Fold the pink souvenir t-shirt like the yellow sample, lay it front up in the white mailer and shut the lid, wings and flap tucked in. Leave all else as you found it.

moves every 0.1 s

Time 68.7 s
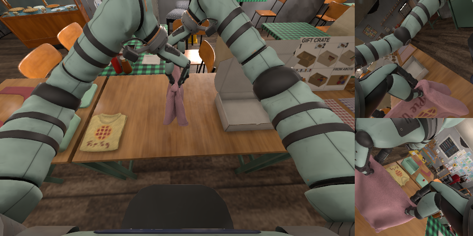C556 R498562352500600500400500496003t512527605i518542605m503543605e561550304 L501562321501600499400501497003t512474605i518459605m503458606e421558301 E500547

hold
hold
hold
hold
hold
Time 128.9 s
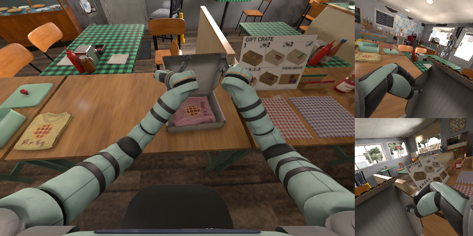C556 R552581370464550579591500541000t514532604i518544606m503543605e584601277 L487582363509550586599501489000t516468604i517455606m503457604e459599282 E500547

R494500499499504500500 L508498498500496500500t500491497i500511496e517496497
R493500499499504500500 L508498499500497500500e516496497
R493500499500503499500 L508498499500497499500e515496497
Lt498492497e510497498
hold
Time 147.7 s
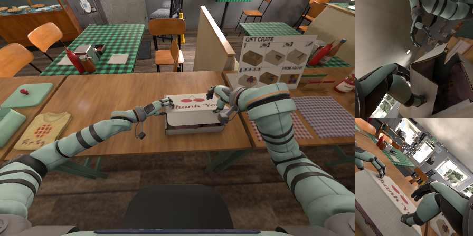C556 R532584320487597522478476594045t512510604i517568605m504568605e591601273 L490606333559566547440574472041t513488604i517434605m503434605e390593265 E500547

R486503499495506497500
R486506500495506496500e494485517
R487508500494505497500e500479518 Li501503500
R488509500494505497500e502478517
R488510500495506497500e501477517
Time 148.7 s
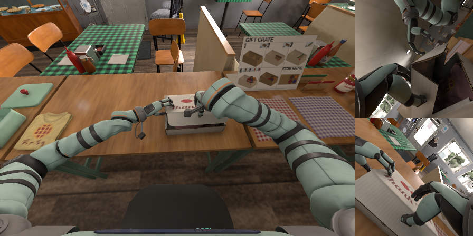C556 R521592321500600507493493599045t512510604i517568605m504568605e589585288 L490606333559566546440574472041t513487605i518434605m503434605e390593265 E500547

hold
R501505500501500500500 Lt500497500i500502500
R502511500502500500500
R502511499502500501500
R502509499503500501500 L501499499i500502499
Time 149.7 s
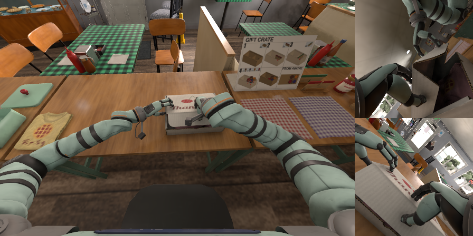C556 R522599321499599514493486599045t512510604i517568605m504569605e590593281 L490606333559566546440574472040t512487605i518435605m503434605e390593265 E500547

R500500499m499500501 Li500499501
hold
Lt501499500
Lt501499499
hold
L500498499i500503500m500503500
L496496499i500505500m500505500
Rm501499500 L491493500t500500501i500505500m500505500
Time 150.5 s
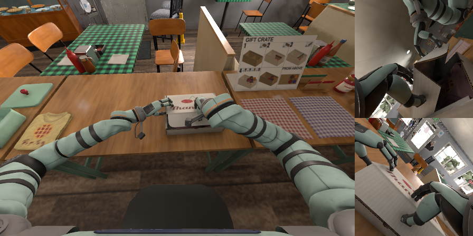C556 R522599321499599514493486599046t512510604i517568605m503569606e589593281 L489606333559566546440574472037t513486604i518437606m503436605e389592265 E500547

L491491501i500506500m500505500
L494490501500500501500i500506500m500505500
L496489503497500504500i500506500m500505500
L498486506494499506500i500506500m500505500
L500484511493498507500i500506500m500505500
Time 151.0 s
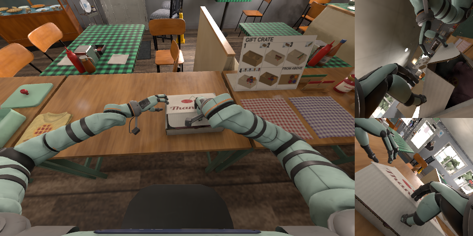C556 R522599321499599514493486599046t512510604i517568605m504569606e590593281 L485601335555571544436570468030t513487605i518446606m504444605e386584268 E500547

L501483514493498508500i500506500m500505500
L501484516493498508500i500506500m500505500
L502485517492497508500i500506500m500505500e508476523
Rm500498499 L501488517492497508500i500507500m500505500e509478521
L501491516493498508500m500505500
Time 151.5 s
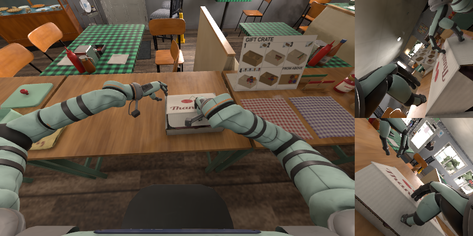C556 R522599321499599514493486599046t512510604i517568605m504569605e589593281 L485594344542584534428554456021t513487605i518454606m504452606e389571279 E500547

L505495516493498508500m500506500
L510500516493498508500t500495499i500502499m500502499
Rm500499500 L516503517493498508500t500490499i499504499m500501499
L522506518493498508500t500494500i500501500m500502500
L526509518493498508500t500493500i500499500
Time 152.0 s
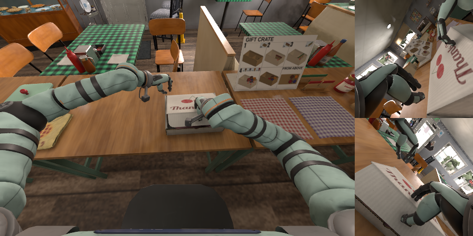C556 R522599321499599514493486599045t512510604i517568605m504568605e589593281 L492596354528593523423536447009t513480604i517460605m504456605e401564291 E500547

Rm500499501 L529511518493497508500t500494500
L529511517493497507500t500493500
L526511515494498507500t500494500
L520511513494498508500t500494500
Rm499500500 L515511511494497507500t500494500
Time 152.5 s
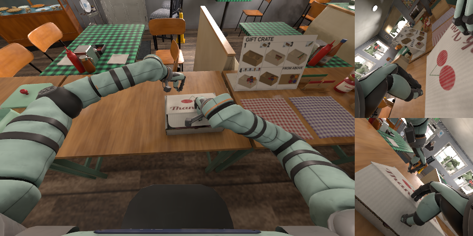C556 R522599321499599514493486599045t512510604i517568605m504568606e589593281 L505603362513599510422516440000t513472605i517461604m504458605e422561301 E500547

L510511508497498504500t500494500
L506511506t500494500
L504510504i500499501m500501500
L503510502500500500500t501492497i500502499m500502499
L501511502t501491497i500504499m500503499
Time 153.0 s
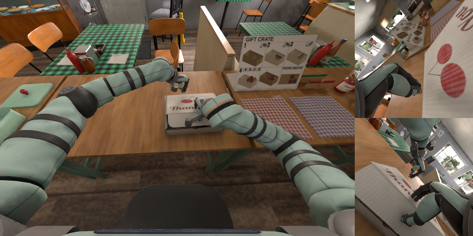C556 R522599321499599514493486599045t512510604i517568605m503569606e589593281 L509610366509599507422511438000t513467605i518458605m504459605e431564302 E500547

L501510501t501487495i499509497m500504498
L500505500t502486495i499509496
Lt502488495
Rm501499499 L500499499t502491497i499505498m500502499
Lt502494498i499502499m500501499
Lt502493497
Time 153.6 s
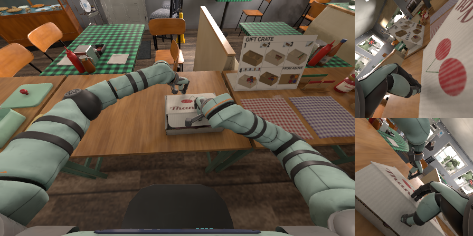C556 R522599321499599514493486599045t512510604i517568605m504568605e589593281 L509613367509599507422511438000t511466604i517461604m503460604e432566302 E500547

L500499498t502490496i499505498
L500500498t503487495i499506497m501502498
Rm500500501 L500502499t503486495i499507497m501503499
L500502499
L500502499m500503499
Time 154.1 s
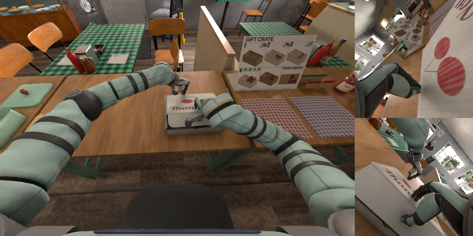C556 R522599321499599514493486599045t512510604i517568605m504568605e589593281 L510614367509599507422511438000t511466604i516461604m504460605e432566302 E500547

L499503499
L499503499t503487495
Rm500501500 L500502499i500506497
L500503499
hold
hold
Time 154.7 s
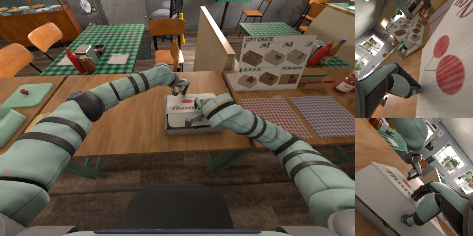C556 R522599321499599514493486599046t512510604i517568605m504569605e589593281 L510616368509599507422512438000t510465604i516461604m503460605e433567302 E500547

hold
Rm500499500
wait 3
Rm499499500
R500499499501500500500
R500501500503500501500
R500502500505500501500
R499502500506500500500
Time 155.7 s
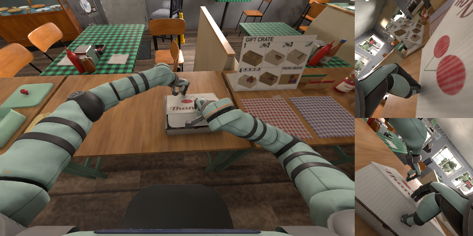C556 R522600322498598519493481598046t512510604i517568605m503568605e590594280 L510616368509599507422512438000t510465604i516461604m503460605e433567302 E500547

R499502501506500500500m501500500
R499502502505500500500t501500500 L499503499
R499502501504500501500
R500502501504500501500
R499502502504500500500
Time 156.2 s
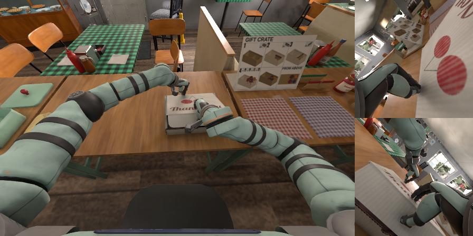C555 R522602323498596528493472596048t512508604i517568605m504568605e592595278 L509616368509599507422512438000t510464604i516461604m503459605e433567302 E500547

R499502502504500500500t501503501
R499502502503500500500
R499502502503500500500
R499501503t502505500
R499502503502500500500t502506500
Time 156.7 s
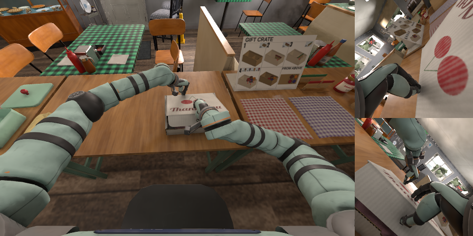C555 R521603324498595532493468594049t512507605i517568605m504568605e593595278 L509616368509599507422512438000t510464604i516461604m503459605e433567302 E500547

R500502503
R500502503502500501500t502507500 L500503499
R499502502502500501500
R500504501503500500500t502508499
R500505501504500500500
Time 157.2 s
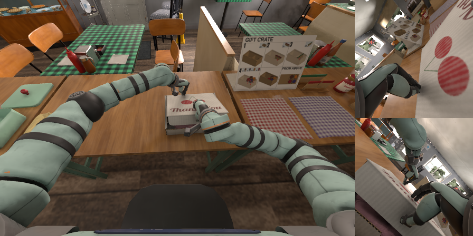C555 R521605325497593536493463593047t513508604i517568605m504568605e594595277 L510616368509599507422512438000t510464604i516461604m503459605e433567303 E500547

R500506500504500501500t502508499
R499507499504500501500
Rt501507500 Lt505488496
hold
hold
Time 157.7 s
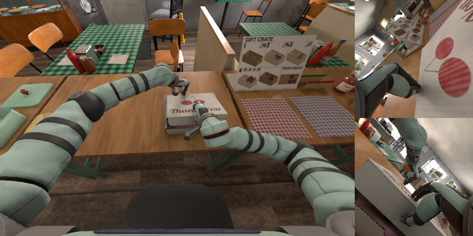C555 R521607325496592540493460591045t513510604i517568605m504568605e596596275 L510616368509599507422512438000t509464604i516461604m503459605e433568302 E500547

R500503499502501500500 Lt505489496
R501506498504501500500 L500503499
R500507498504501500500
R500507498504501500500 Lt504489496
R500506498504501500500
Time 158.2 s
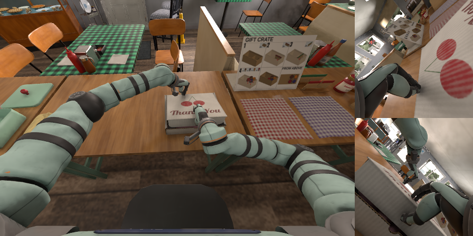C555 R522610323497589546494454589044t514511604i517568605m504568605e596598273 L510616368509599507422512438000t509464604i516461604m503459605e434568302 E500547

R500505498504500500500
R499506498504500500500t500504500 L499503499
R499505498504500500500
Rt500503500
R500501500
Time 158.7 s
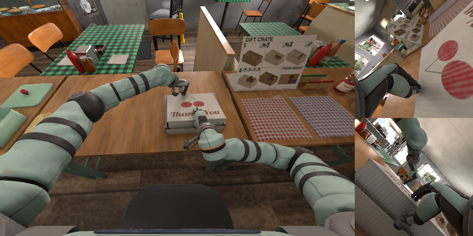C555 R521612323497586551494449586044t513512604i517568605m504568605e597599271 L510616368509599507422512438000t510464604i516461604m503459605e433568302 E500547

R500500500 L500503499
Rt500502500
hold
hold
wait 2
Rt500502500
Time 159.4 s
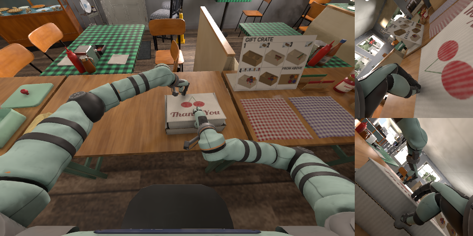C555 R522613322497586551494449586045t513511604i517568605m504568605e597599271 L510616368509599507422512438000t510464604i516461604m503459605e434568302 E500547

hold
hold
R500499501499500500500
R500498501496500500500
R500497500494500500500
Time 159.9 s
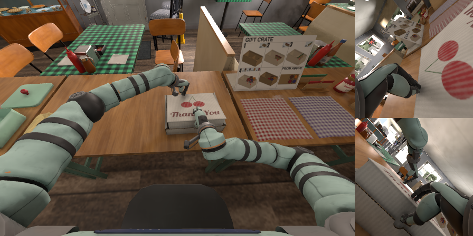C555 R522612322497588548494452588046t513510604i517568605m504568605e597599271 L510616368509599507422512438000t510464604i516461604m503459605e434568302 E500547

R500496500493500500500
R500496500493500500500
R500497499493500500500
R500497499492500499500t499501500e496498506
R500498500491500499500t500499500
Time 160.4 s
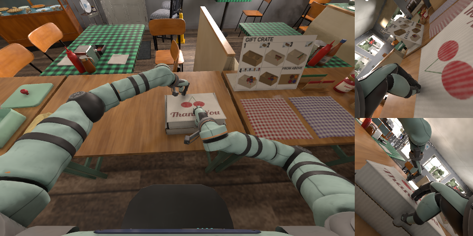C556 R522611322498594535494465593044t513512604i517568605m504569605e595599272 L510616368509599507422512438000t510464604i516461604m503459605e434568302 E500547

R499499500491500500500t500498500
R499500500491500500500
R500501500491500499500
R500501500491500499500
R500501500491500499500m499499500
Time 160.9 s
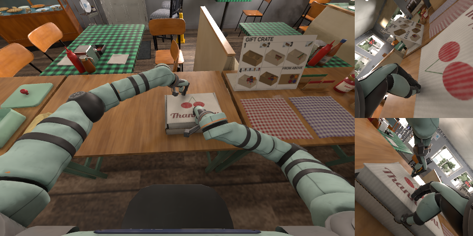C556 R522612321498598518494481598046t513511604i517568605m504569605e592599274 L510616368509599507422512438000t510464604i516461604m503459605e434568302 E500547

R500502500492500499500 Lt504489496
R500503499493500500500
R500503499493500500500
R500504500493500499500m500498500
R500504500495500500500
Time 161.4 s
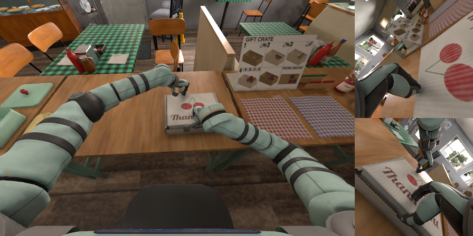C556 R522614321500600504493496600046t513510604i517568605m503569605e590599276 L510617368509599507422511438000t510464604i516461604m503459605e434568302 E500547

R500504499497500500500 L500502499
R500504499498500500500
R500504499498500500500
Rm501498500 L500502499
hold
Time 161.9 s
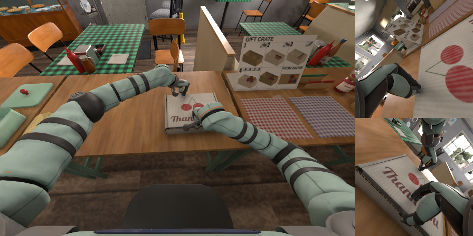C556 R522616321499600500493500600045t513510604i517568605m504568605e590599276 L510617368509599507422511438000t510465604i516461604m503459605e434568302 E500547

L500503499
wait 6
Rm499500500
hold
R500500499502500500500
R500503497508500500500m500501500
R500504496512500501500
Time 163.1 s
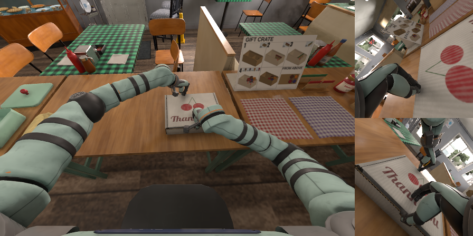C556 R522617321499600506493494600045t513510604i517568605m503568605e591600274 L510617368509599507422512438000t510464604i516461604m503459605e434568302 E500547

R500504496513500501500
R500503496512500501500m500500501e509501492 L500502499
R500503498510500501500
R500503499508500501500
R500502500508500500500 L499503499
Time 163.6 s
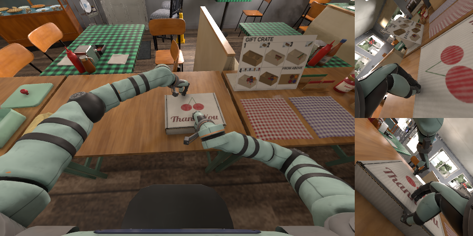C556 R522619320498596527494473596045t513510604i517568605m503569606e595601270 L510617368509599507422511438000t510464604i516461604m503459605e434568302 E500547

R500501500507500500500
R500501500507500501500
R499501500507500501500m500500499
R499501500505500500500
R500500500504500500500
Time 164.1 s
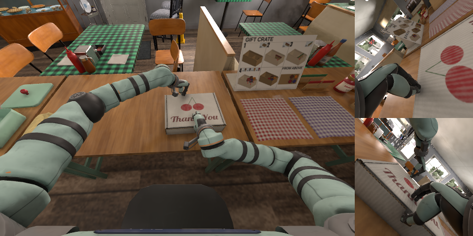C556 R521620321498592539494461592045t513510604i517568605m503568605e596602268 L510617368509599507422512438000t510464604i516461604m503459605e434568302 E500547

R500500500504500501500
R499500500504500500500
R499500500504500500500
R500500501503500500500
hold
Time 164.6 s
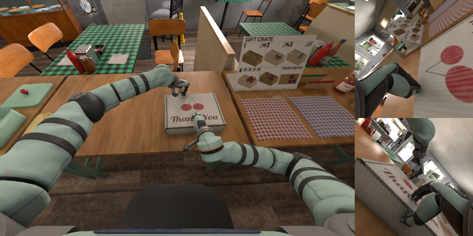C555 R521620321497589545494455589047t513509604i517568605m503569605e597602267 L510617368509599507422512438000t510464604i516461604m503459605e434568302 E500547

hold
R499499500
Rt500502500
hold
R500499500
Rt500503500
hold
hold
hold
Rt500504500
hold
hold
hold
Rt500504500
hold
hold
hold
hold
hold
Rt500505500
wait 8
R500499502
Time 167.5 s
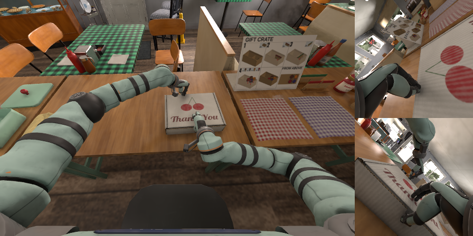C555 R521620321497589545494455589046t513510605i517568605m503569605e597602267 L510617368509599507422512438000t510464604i516461604m503459605e434568302 E500547

R500499503
R499499503
R499499503
Rt501506499e501496504
R500499502
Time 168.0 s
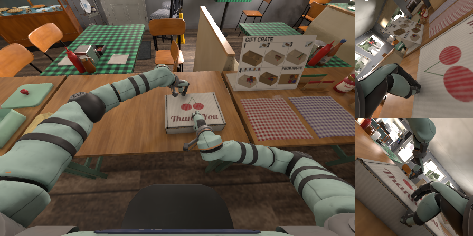C555 R521620322497589545494455589046t512510604i517568605m503569605e597601268 L510617368509599507422512438000t509464603i516461604m503459605e434568302 E500547

hold
hold
R499498500t501506500
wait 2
Rt502506500 L500499499
L500498499
L500497499
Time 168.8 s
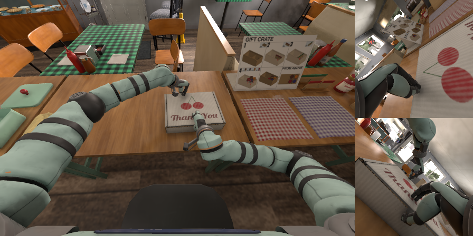C556 R521620322497589545494455589044t513512604i517568605m503569605e597601268 L510617368509599507422511438000t509464604i516461604m503459605e434568302 E500547

Rt501503500 L500495498
Rt500501500 L500494499
L500494500
Rt500498500 L500495502500500501500
Rt499496500 L500497504
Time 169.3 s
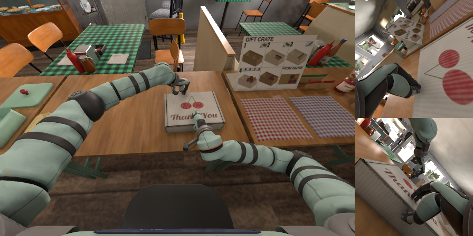C556 R521620322497589545494455589042t514514604i517568605m503569605e597601268 L510615368508599507422511438000t510464604i516461604m503459605e434567302 E500547

L501499504499500501500
L501499504
L501498504499499501500
L501498504
L501499504500500501500
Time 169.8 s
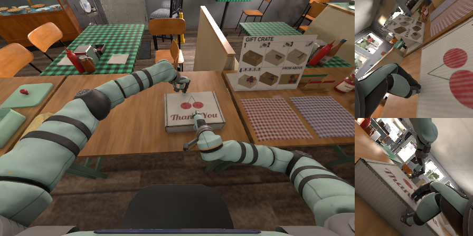C556 R521620322497589545494455589045t513511604i517568605m503569605e597601268 L510615371507600505422508438000t510464604i516461604m503459605e439566302 E500547

L501500504500500501500
L501499504
L501499504500500501500
L501499504499500502500
L501500504499499502500
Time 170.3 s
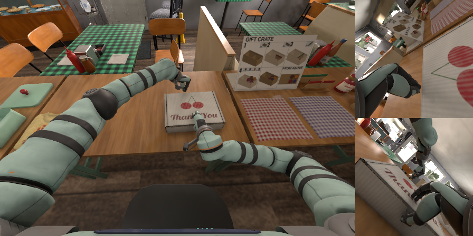C556 R521620322497589545494455589045t513510604i517568605m503569605e597601268 L511616374504600503422506438000t510464604i516461604m503459605e445565302 E500547

L501501503499499501500
L501502500
L500503499
L500504498
L500504498
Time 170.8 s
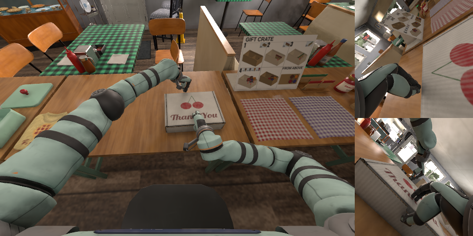C556 R521620322497589545494455589045t513510604i517568605m503569605e597601268 L512618376503600502422504437000t510464604i516461604m503459605e450566302 E500547

L499504498
L499504498
L499504498i500509496m501506498
L499504498t504488495i500510495
L500504497t504491497i501504498m500503498
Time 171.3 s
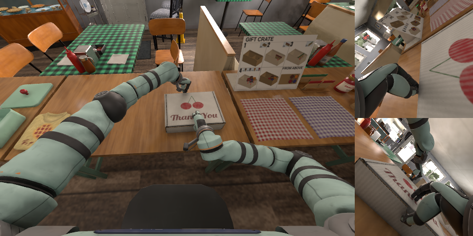C556 R521620322497589545494455589045t513510604i517568605m503569605e597601268 L512621376503600502423504437000t509465604i516463604m504459606e451567301 E500547

L500503497t504492498i501503499m500503498
L499501498t504494499
L499501498t503494498i500502499m500502498
Lt503495498i500502499
L499498498t503494498i500502499
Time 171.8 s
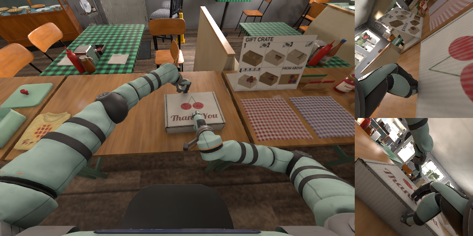C556 R521620322497589545494455589046t513510604i517568605m503569605e597601268 L512622376503600502422504437000t510464604i518461604m503458605e452568301 E500547

Lt504493498i499503499
Lm501503499
L499498498
Lt504492497i500504498
hold
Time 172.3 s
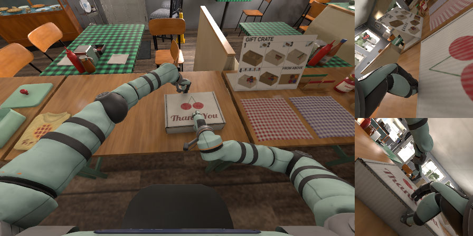C556 R521620322497589545494455589046t513510604i517568605m503569605e597601268 L512622376503600502422504437000t510464604i517460605m504458606e452568301 E500547

Lt504491497i500506498m500504498
Lt503489496i499507497m500505497
R500498500 Lt503489496
R500498502
R499498503 Li499507497
R499498502
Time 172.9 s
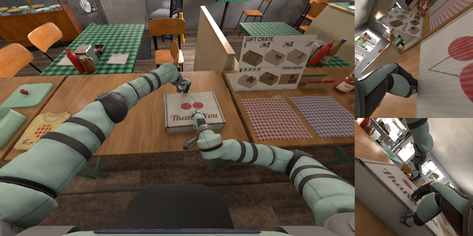C556 R521620323497589545494455589048t512508604i517568605m503569605e597601268 L512622376503600502423504437000t510462603i518460605m503458605e452568301 E500547

R499498502 Lt504491497i499506498m501504498
R499498502 Lt503496499i499503499m501503499
R499499502t500504500 Lt503497499i499506498m500504499
R499499502 Lt503497499i500502499m500503499
R499498502t501506500 Lt503496499
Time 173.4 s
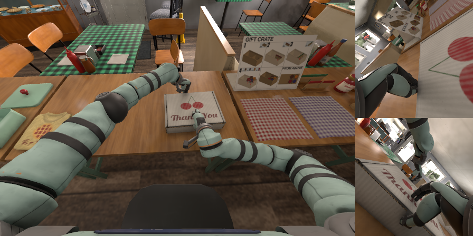C556 R521620324497589545494455589050t512506604i517568605m503569605e596600269 L512622376503600502422504437000t510463604i518460605m503458606e452568301 E500547

R499499502t501507500 Lt504492497i499508496m501506497
Rt501508500 Lt504491497i499510496
Rt501509500 Lt504490496i499510496
Rt502510500 Lt504489496i498510496
Rt502511500 Lm500506497
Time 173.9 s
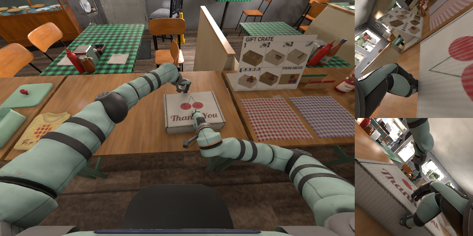C556 R521620324497589545494455589050t512506604i517568605m503569605e596600269 L512622376503600503423504437000t511462603i519463604m503459606e452568301 E500547

Rt502512500
Rt502512500 Lt503490496
Rt502512500 Lm501506497
hold
Rt502511500
Rt502511499
Rt502512499
hold
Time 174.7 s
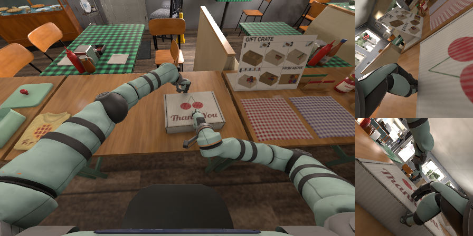C556 R521620324497589545494455589047t513509605i517568605m503569605e596600269 L512622376503600503423504437000t511461603i519463604m502459606e452568301 E500547

R500498499 L500498498
R500497496 L500499499
R500497495 L499498499
R500497494
R499495493t500505499 L498495498
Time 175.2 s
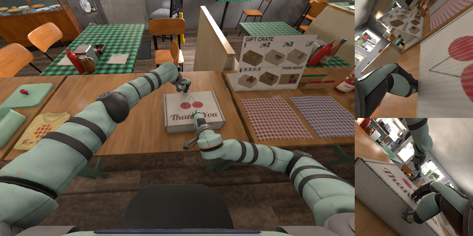C556 R521619322497589545494455589039t514517604i517568605m503569605e597601268 L512622377504600502423504437000t511461603i519463604m502459606e453567301 E500547

R499493493t500502500 L497492498
R500491494t499495500 L496487497
R500488494t499492500e500498502 L495484497t502500500i499498501m501500499
R502484496499500500500t499492500e501496504 L495481496t503490496i498507496m502506497
R505481498496500500500e502495504 L493479494t503499500i499499501m501501499
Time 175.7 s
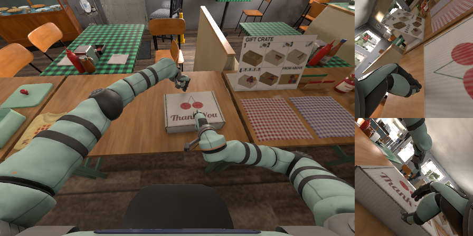C556 R522614320497590544494455589043t513513604i517568605m503569605e597601268 L510616376503600503423504437000t510462603i517462604m503458606e448565302 E500547

R508478498495499500500e503494504 L491477490t504493498i500503499m500504498
R510475497495499499500e504493505 L490475488m500504497
R507482498 L492482490i500502499
R502492499499500500500 L496491495t503498499i500499500m501503498
Lt503498499i499500500
